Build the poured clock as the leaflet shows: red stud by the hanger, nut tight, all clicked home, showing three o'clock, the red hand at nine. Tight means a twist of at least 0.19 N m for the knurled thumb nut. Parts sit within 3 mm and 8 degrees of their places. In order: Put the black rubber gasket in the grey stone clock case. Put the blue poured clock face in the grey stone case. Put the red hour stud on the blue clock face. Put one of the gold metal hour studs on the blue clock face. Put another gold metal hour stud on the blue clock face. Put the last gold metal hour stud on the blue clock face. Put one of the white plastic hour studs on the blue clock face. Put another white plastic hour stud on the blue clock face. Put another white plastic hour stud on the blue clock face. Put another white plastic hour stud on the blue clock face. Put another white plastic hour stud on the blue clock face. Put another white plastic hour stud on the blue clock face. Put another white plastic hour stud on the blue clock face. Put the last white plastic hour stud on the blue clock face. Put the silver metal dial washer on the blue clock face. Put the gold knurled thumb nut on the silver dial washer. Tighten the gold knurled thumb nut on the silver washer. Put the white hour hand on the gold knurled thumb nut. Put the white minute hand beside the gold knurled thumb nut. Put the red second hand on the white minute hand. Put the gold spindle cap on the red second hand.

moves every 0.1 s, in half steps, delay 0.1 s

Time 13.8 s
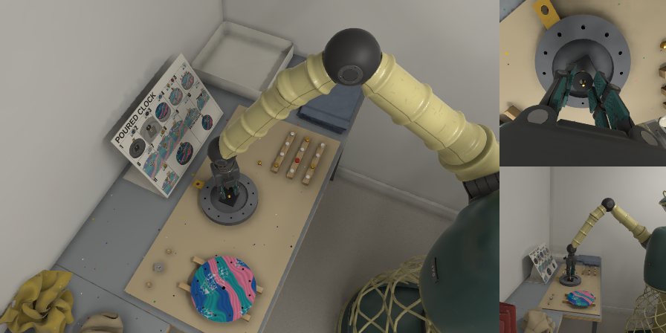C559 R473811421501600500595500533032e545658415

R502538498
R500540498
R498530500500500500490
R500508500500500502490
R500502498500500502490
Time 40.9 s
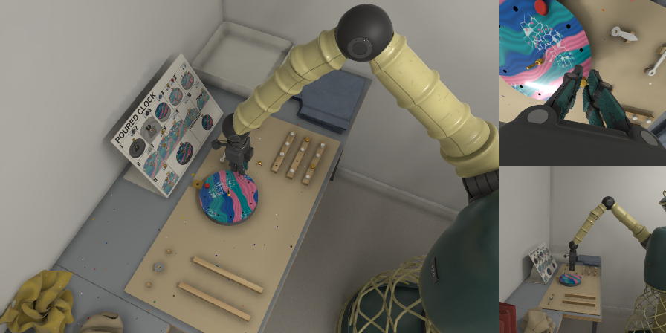C559 R482808441500600500543500590012e553654429

hold
hold
hold
R500500500
hold
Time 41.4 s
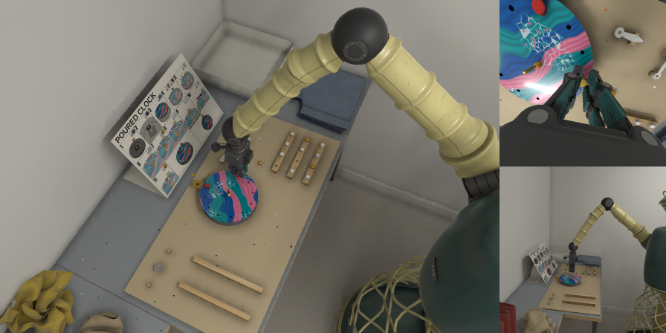C559 R482810441500600500543500590012e552655429

hold
R500506498
R498514498
R498524498
R500526500
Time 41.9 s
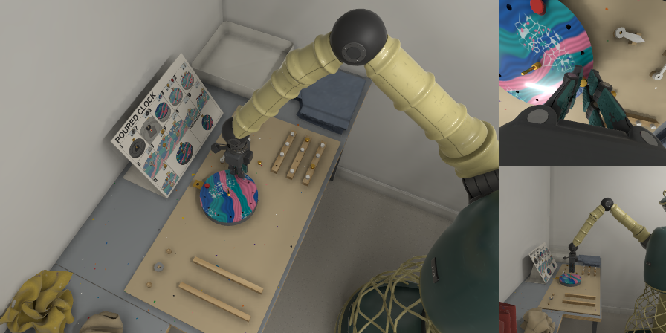C559 R482812440500600500543500590012e550657429

R500522500
R500514500
hold
R500506500
hold
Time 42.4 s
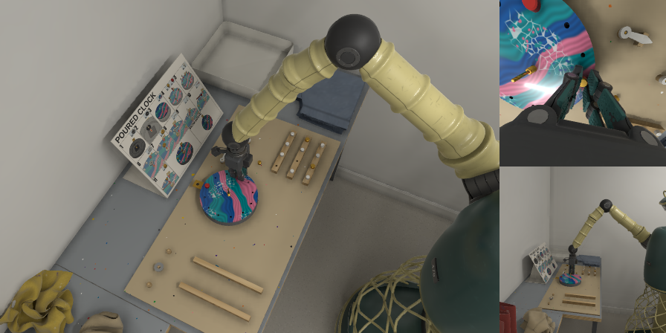C559 R482816440500600500543500590012e549659429

hold
R500506500500500500515
R500506500500500500514
hold
hold
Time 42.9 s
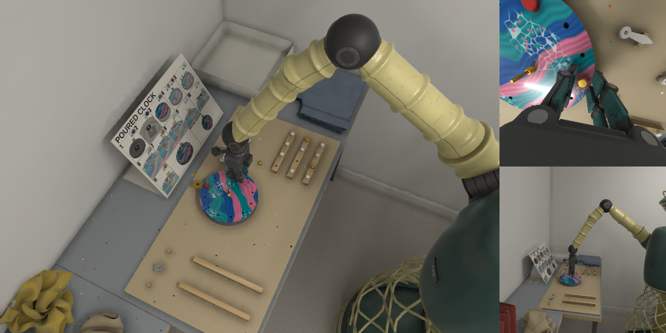C559 R481816441500600500543500590026e549659430

R502496498
R502480498
R506466500
R514460503
R536470506
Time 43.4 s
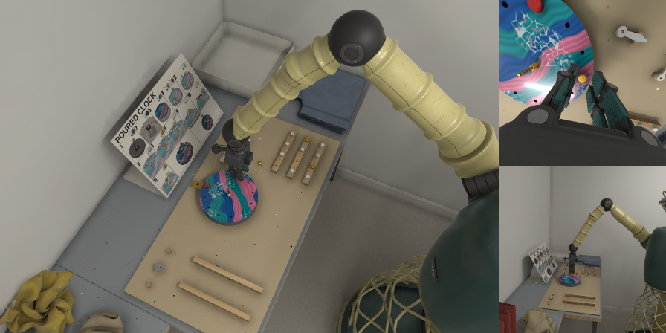C559 R483810441500600500543500590026e552654429

R566486509
R591496515
R605498518e545464522
R613498516e547464525
R613498518
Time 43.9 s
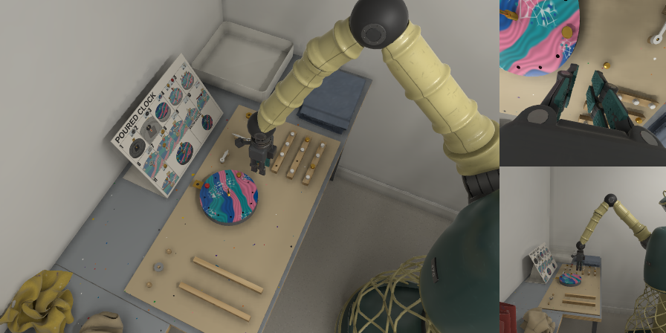C559 R507809444499600500543500590026e563645434

R613500518
R613500518
R611498518
R607498516
R591504513
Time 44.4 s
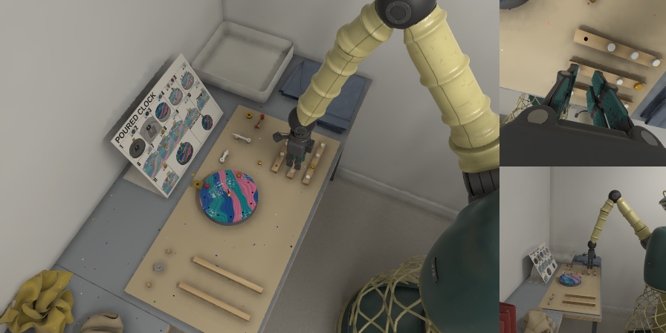C559 R540809450499600500543500590026e575637438

R570512510
R544526508
R522544503
R506548500
R500538500
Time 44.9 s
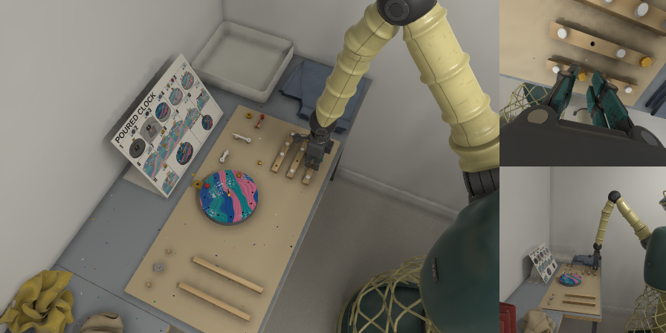C559 R548817451500600500543500590026e572641441

R500520498
R500506498
hold
hold
hold
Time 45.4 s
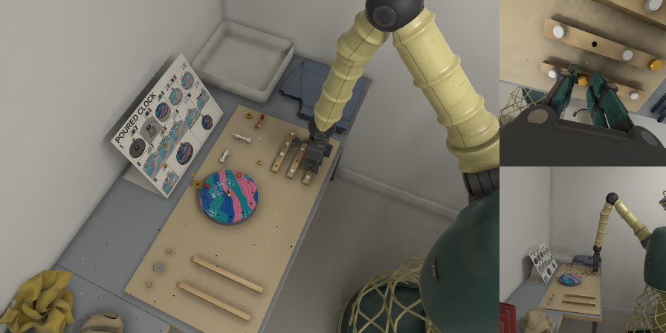C559 R548820451500600500543500590026e569644442

R502500500500500500473
hold
hold
hold
R500496500
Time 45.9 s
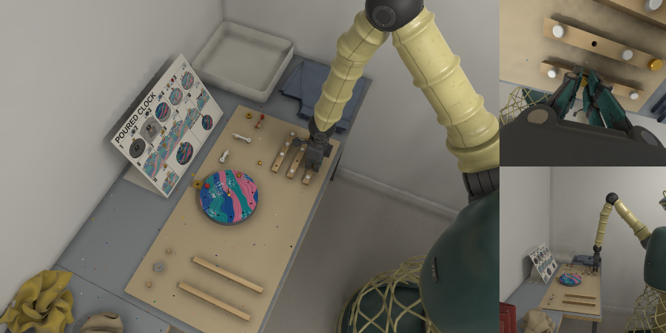C559 R548820451500600500543500590012e569644442

R500482500
R500464498
R496442496
R488432491
R465446478
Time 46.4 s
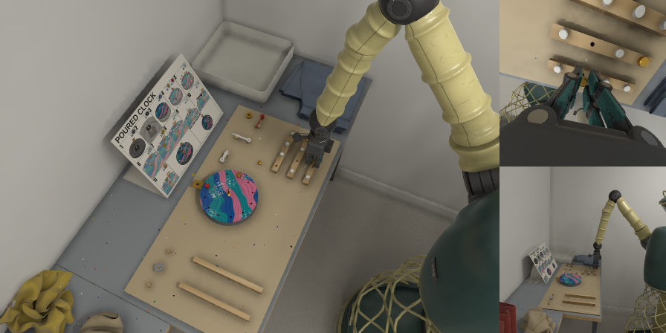C559 R546807450499600500543500590012e578635439

R440470465
R416488452
R403496443e460514464
R401500441
R401500443
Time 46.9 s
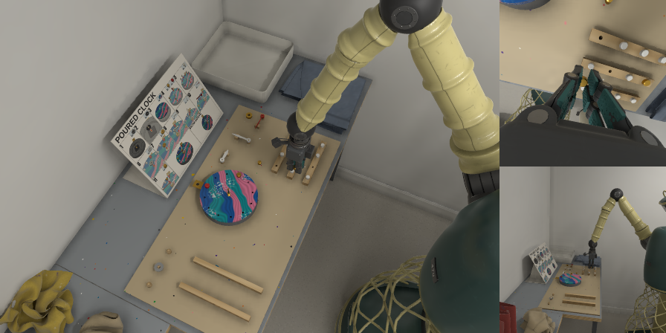C559 R522805436501600500543499590012e571636428

R401500443
R399500441
R401502439
R401500441
R401500443
